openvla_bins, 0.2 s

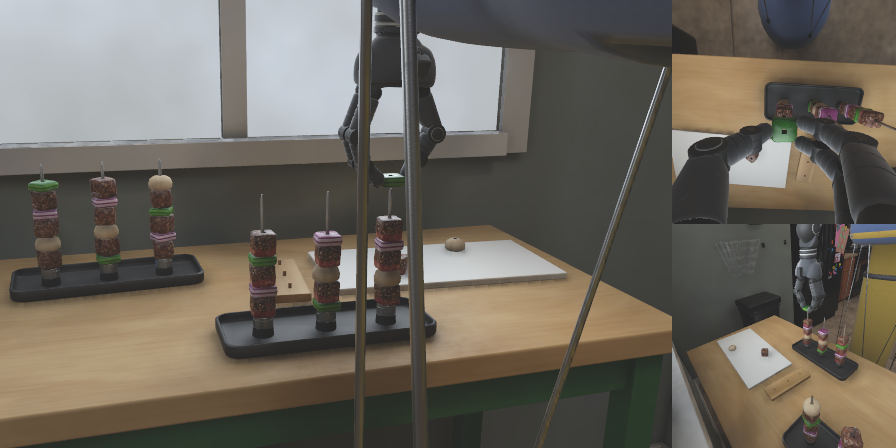R 76 -76 988, -2 97 26, -96 6 -29, 29, tips 0 -26 176, 15 26 178, -15 26 178. Camera 414, 2 -97 -26

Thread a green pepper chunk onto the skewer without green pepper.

128 133 129 128 128 128 25 128 128 128 128 128 128 128 128 128
